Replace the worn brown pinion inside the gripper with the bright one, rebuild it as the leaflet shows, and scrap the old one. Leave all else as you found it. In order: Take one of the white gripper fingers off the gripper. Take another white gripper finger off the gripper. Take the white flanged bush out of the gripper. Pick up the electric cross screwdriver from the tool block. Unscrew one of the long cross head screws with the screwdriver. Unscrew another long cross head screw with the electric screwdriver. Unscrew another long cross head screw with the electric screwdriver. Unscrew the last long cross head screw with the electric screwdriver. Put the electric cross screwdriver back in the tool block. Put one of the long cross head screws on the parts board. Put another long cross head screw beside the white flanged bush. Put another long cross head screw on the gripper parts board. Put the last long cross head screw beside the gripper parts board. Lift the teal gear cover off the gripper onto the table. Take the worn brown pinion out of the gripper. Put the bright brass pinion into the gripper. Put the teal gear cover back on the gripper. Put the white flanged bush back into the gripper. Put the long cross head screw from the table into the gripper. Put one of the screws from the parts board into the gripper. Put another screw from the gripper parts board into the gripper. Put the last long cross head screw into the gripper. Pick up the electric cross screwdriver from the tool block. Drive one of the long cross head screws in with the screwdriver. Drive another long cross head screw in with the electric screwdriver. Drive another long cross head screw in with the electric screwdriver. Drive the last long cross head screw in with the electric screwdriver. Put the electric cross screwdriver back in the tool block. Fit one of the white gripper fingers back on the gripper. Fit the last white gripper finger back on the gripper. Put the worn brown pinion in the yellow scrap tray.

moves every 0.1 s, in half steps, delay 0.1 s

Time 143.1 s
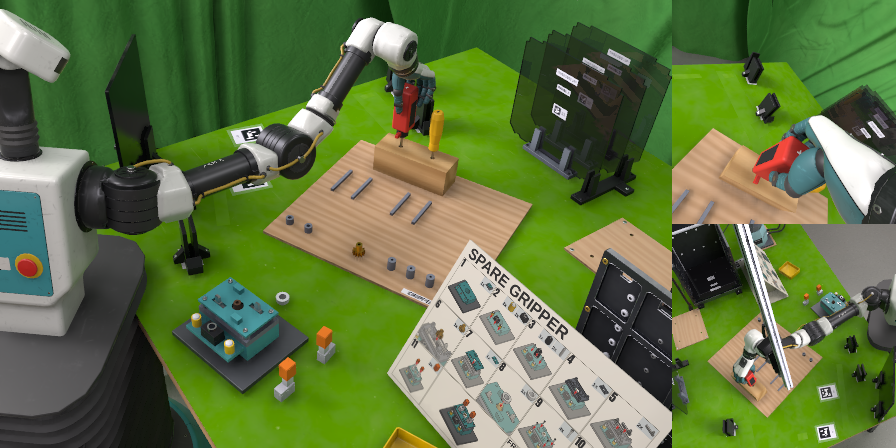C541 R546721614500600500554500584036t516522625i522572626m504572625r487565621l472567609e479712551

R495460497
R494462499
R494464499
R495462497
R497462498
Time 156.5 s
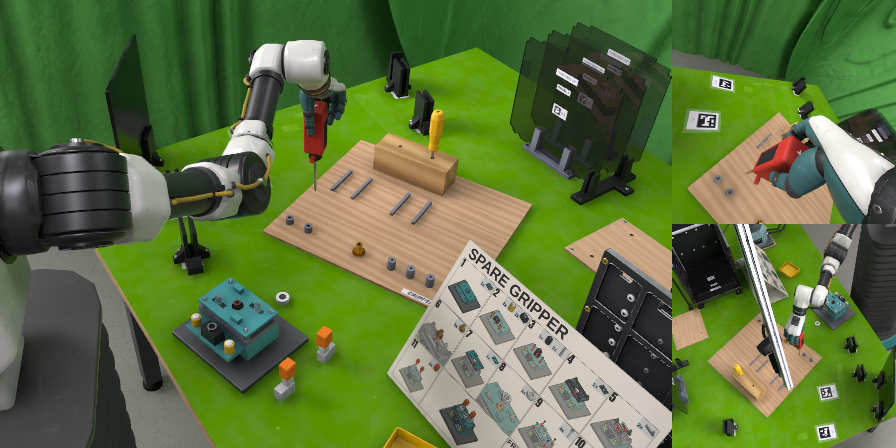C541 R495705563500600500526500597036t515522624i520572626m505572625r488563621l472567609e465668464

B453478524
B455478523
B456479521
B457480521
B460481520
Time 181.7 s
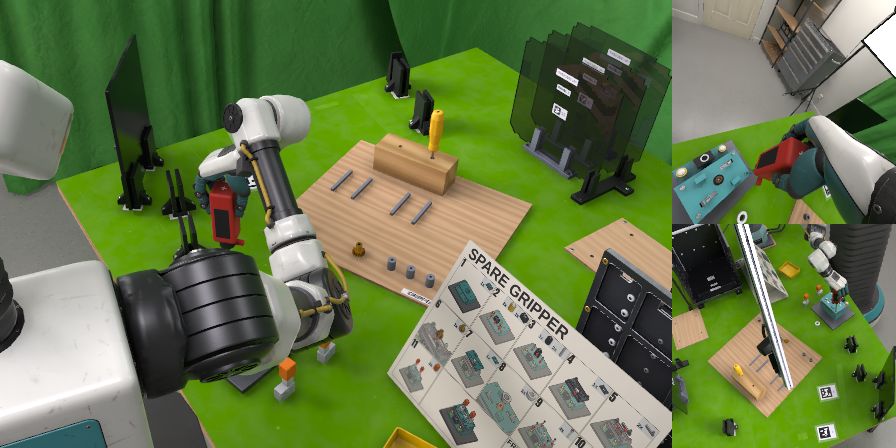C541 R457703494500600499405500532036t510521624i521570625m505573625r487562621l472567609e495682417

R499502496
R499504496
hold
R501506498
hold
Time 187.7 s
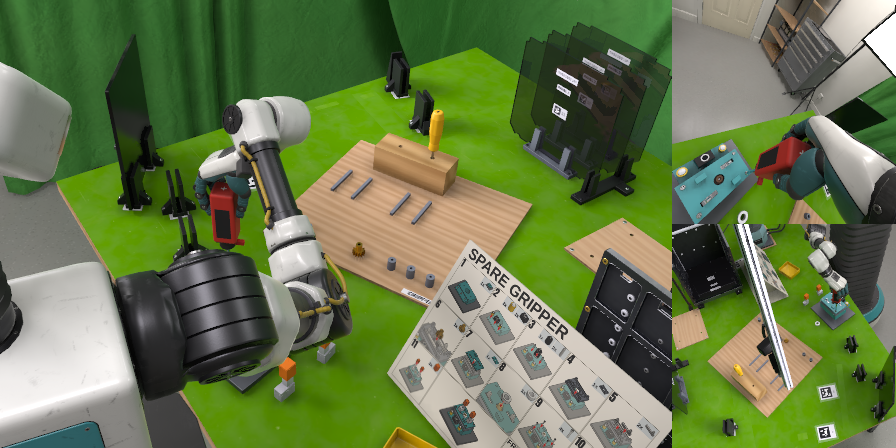C541 R457704494500600499405500532036t509521623i521570625m505574626r488561620l472567609e495682416

hold
hold
Rr500504501
R499494496
hold
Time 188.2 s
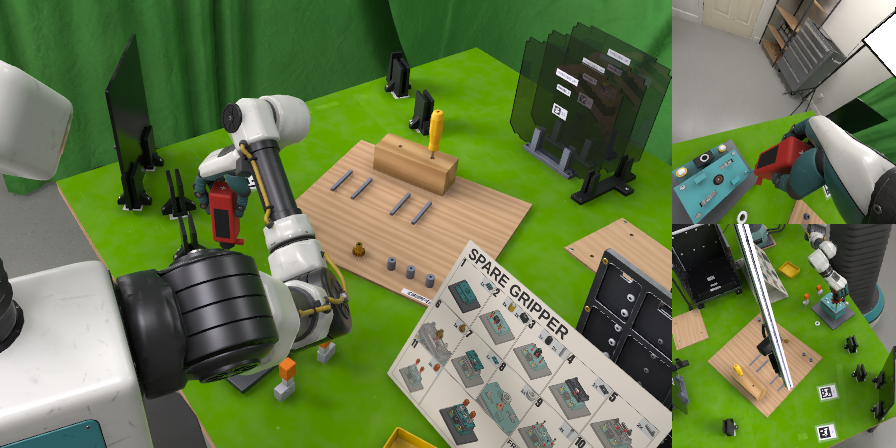C541 R457703494500600499405500532036t510522624i520571625m504574626r488561621l472567609e495682417

R499494498r500500499
R498492499r500497499
hold
hold
Rt506540485i500476493r500501500
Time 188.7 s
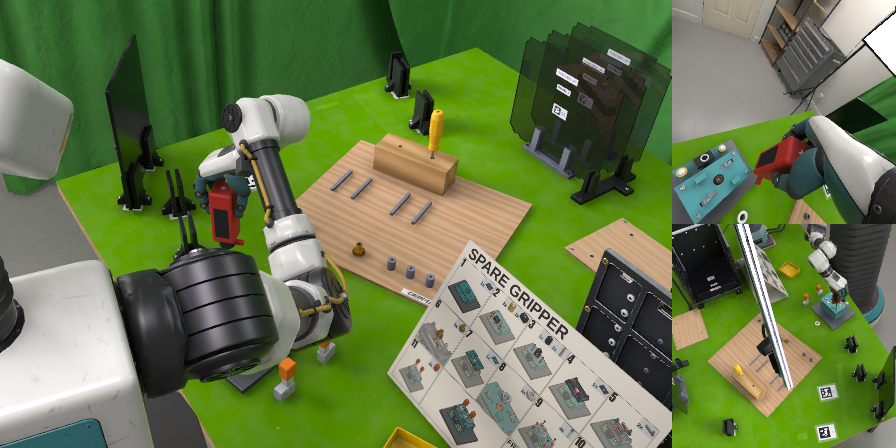C541 R457703494500600498405500532036t512521624i520571625m504574626r488561621l472567609e495682417

hold
hold
Rt505539484r500498499
hold
hold
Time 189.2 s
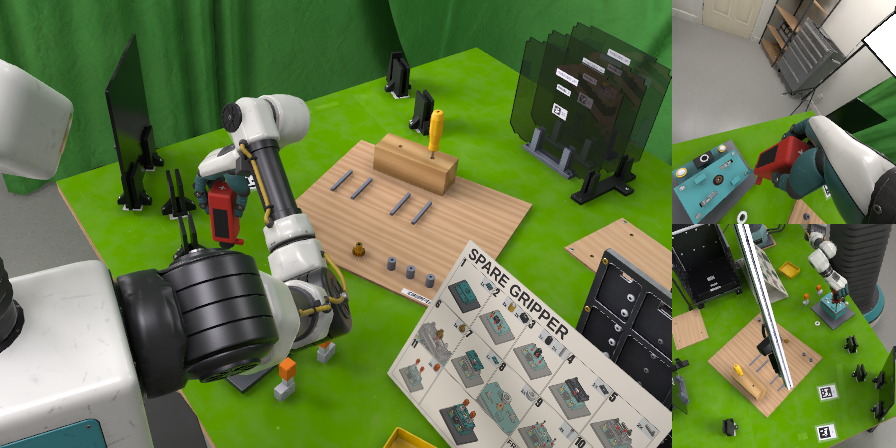C541 R457703494500600499405500532036t511522624i521571626m504574626r487562620l472567609e495682417

R499488496
R499480496
R497470497
R498464499
R498462499
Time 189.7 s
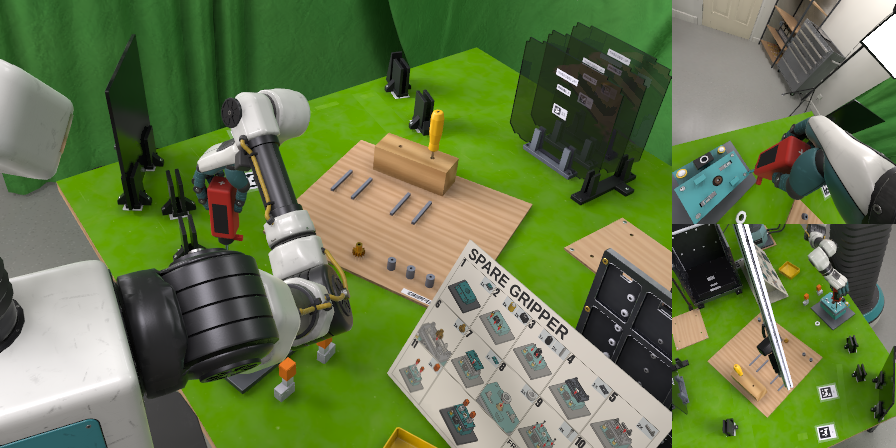C541 R457700494500600499405500532036t511522624i521572626m504575626r487561620l472567609e495681417

R499462496t505539485i499475492r501500500
R499468496
R499476496
R499484496t505539485m500484495r500498500
hold
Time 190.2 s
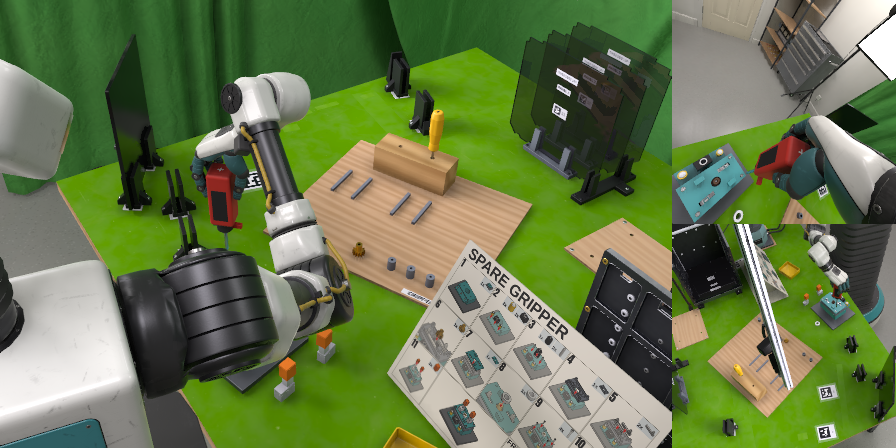C541 R457693494500600499405500532036t510522624i522571626m504575626r488562620l472567609e495679420

hold
Rr500501501
hold
R491496492500498500500r500502500
R476498482
R457500467502496499500
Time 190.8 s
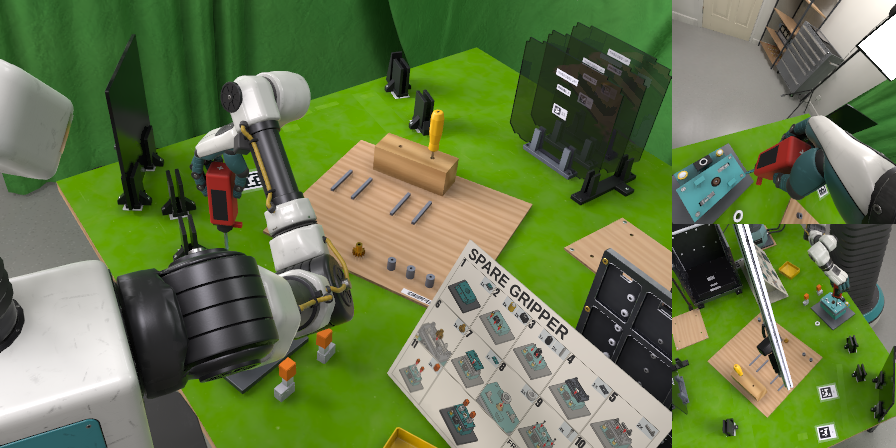C541 R456693494500600499405500532036t509522624i522571626m504575626r488563621l472567609e495679420

R444504458502494499500r500497499
R436510452502490499500
R430516454502488499500
R431526458502486499500t507539486r500499500
R433538466500482500500
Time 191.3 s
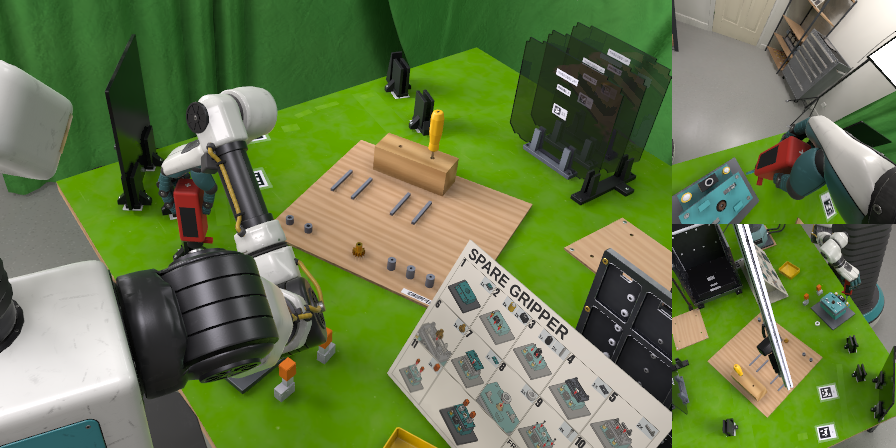C541 R443696484500600500403500526036t509522623i522571626m504575626r487562621l472567609e485687415

R435544471500478500500
R438546475500474500500t507539485r500501500
R441544476500474500500
R441544478500476500500
R439548478500476500500t508539485r501498500
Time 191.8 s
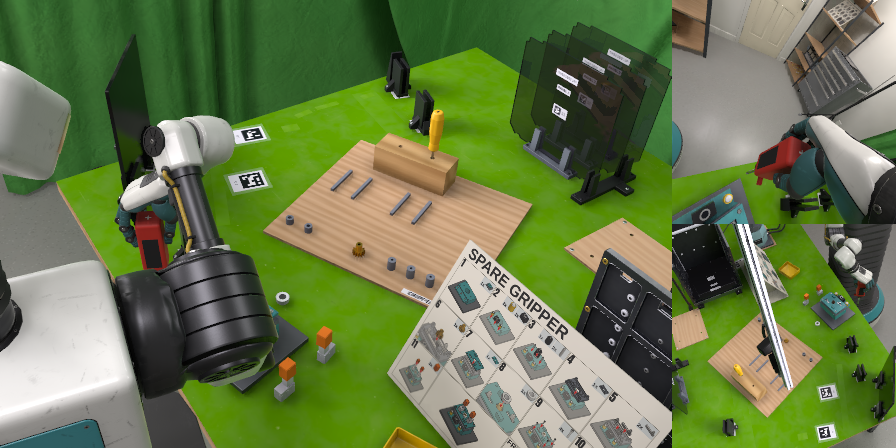C541 R427708477500600500400500506036t509522624i522571626m504575626r487562621l472567609e468691409

R440552480500476500500
R441554478502474499500
R444552479502476499500r500502500
R456558484500478500500
R480568489501484502500
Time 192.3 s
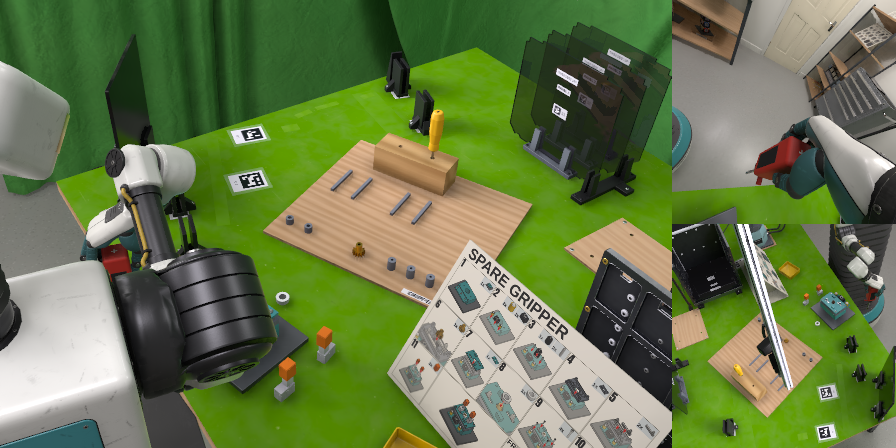C541 R412723472501600500401501485036t510522624i522571626m504575626r488562621l472567609e454691405

R496576495500488500500r500497499
R501582498500488500500
R499580498502490499500
R502580499502492499500r500500501
R502568501
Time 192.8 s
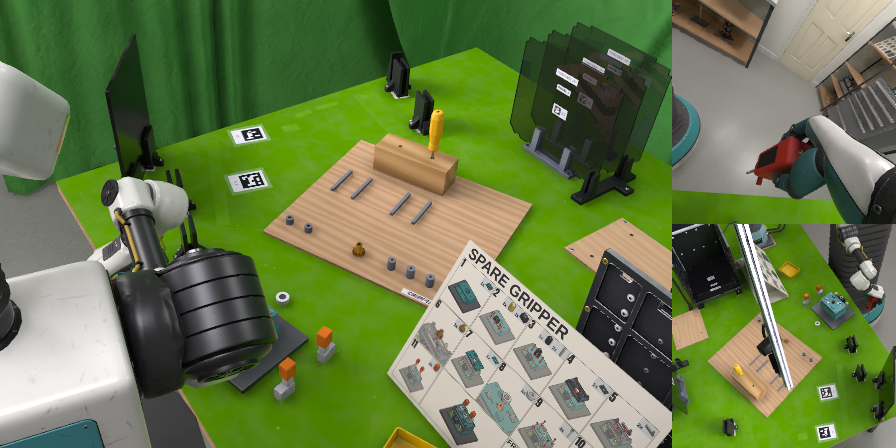C541 R410743472501600499404500472036t510522624i522571626m504575626r488561620l472567609e452690406

R504548501r500502501
R504528499r500503501
hold
hold
Rr500500499
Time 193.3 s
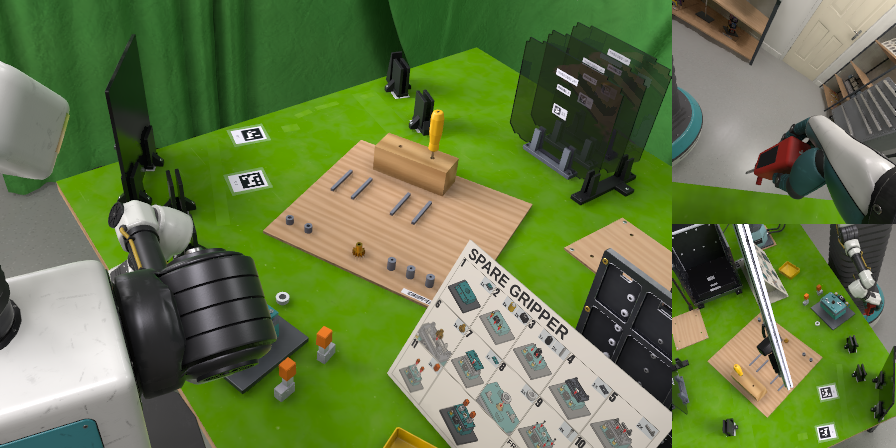C541 R410756472501600500404501471036t510522624i522571626m504575626r488564622l472567609e452688409

hold
Rr500498499
Rr501495499
R498496499
Rt506539485r500499500
Rr500502501
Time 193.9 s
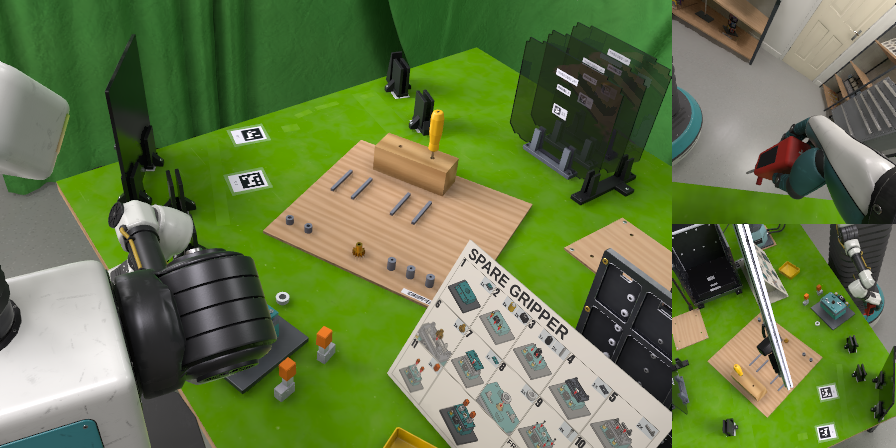C541 R410756472501600500404501471036t511522624i522571626m504575626r488562621l472567609e452688409

R499494498
hold
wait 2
R502496499
R504496501
R505496503
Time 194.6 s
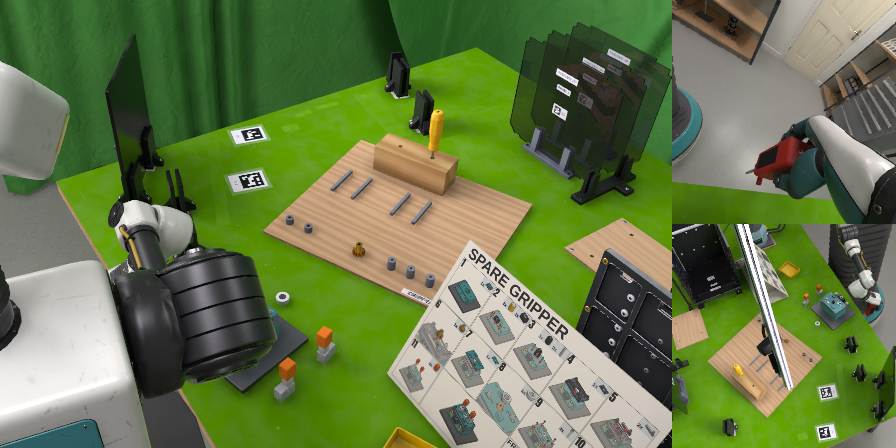C541 R410756472501600500404501471036t510522624i522571626m504575626r488563622l472567609e452688409

R504494501
hold
hold
hold
R499496498
hold
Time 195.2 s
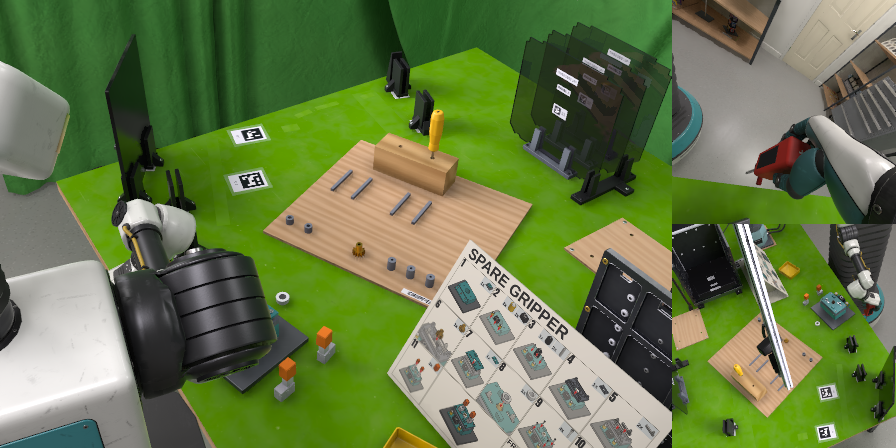C541 R411756473501600500404501471036t510522624i522571626m504575626r488563622l472567609e453688410

hold
R501494498
R504494499
R504496499
hold
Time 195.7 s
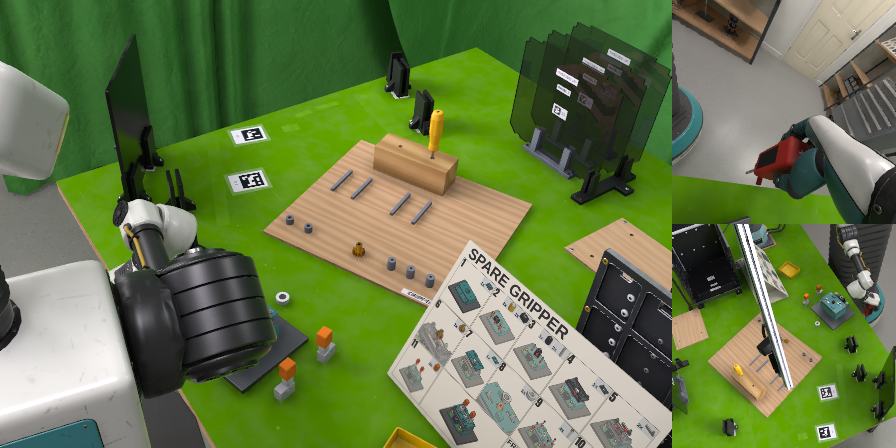C541 R412756473501600500404501471036t510522624i522571626m504575626r488563622l472567609e453688410

hold
R500494500
R502494499
hold
R501496498
hold
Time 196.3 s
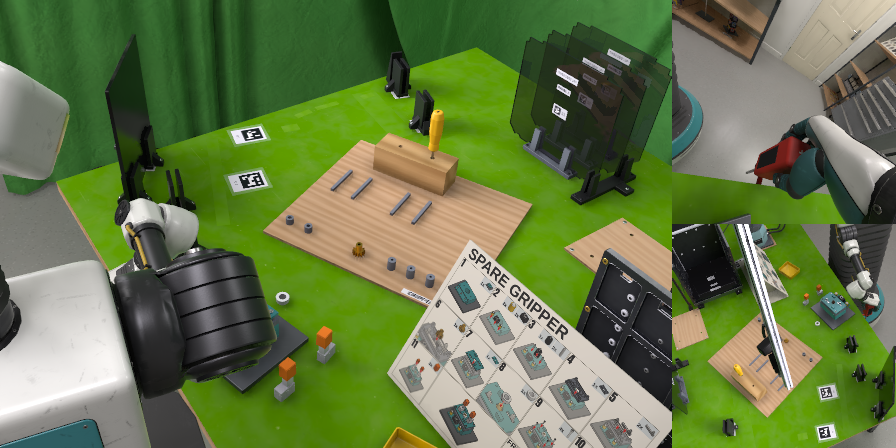C541 R413756474500600500404500471036t510522624i522571626m504575626r488563622l472567609e453688410

R502496499
R502496501t508539485r500500499
R502496501
R502496501r500498499
R502496501i498474492m501484495r500496499
R503496503
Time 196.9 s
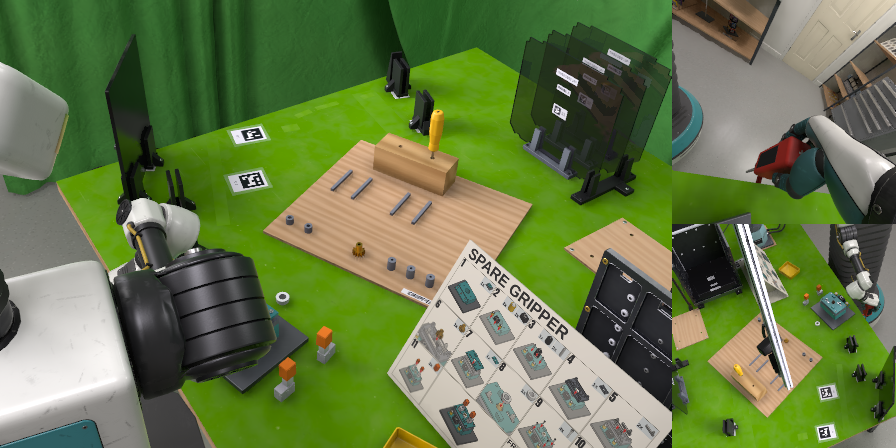C541 R413756474500600500404500471036t511522624i522571626m504575626r488563621l472567609e454687411

R504494501t506539485r500499500
R506494500r500502500
hold
R506494500502500499500
R502492499i499475491r501496499
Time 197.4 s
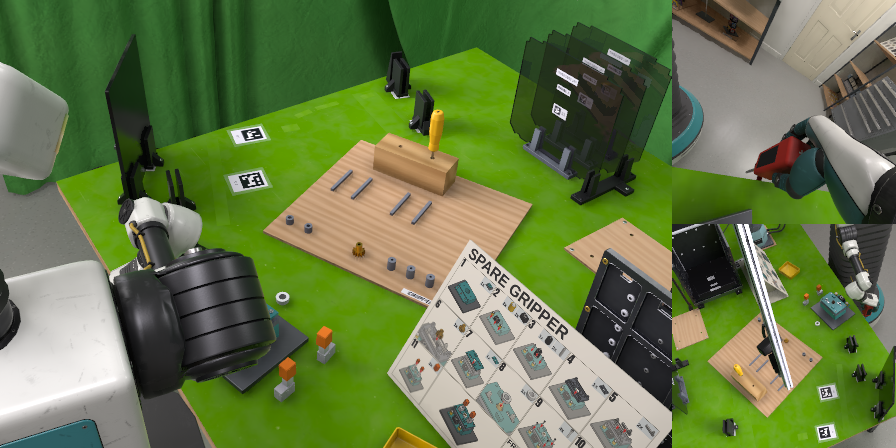C541 R414756475500600500404500471036t511522624i521571626m505574626r488562621l472567609e454687411

R501492498
hold
Ri499475492r500501500
hold
hold
R489482491t506539485r500498499
